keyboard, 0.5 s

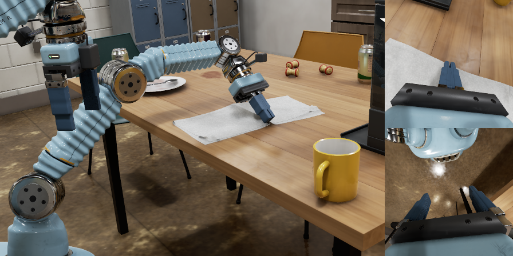R -213 232 743, 0 100 0, 21 0 98, 94. L 167 415 1161, 43 71 -56, -79 0 -61, 2. Camera 439, -3 35 94, 100 8 0

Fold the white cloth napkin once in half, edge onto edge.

L> f3 s1 z12
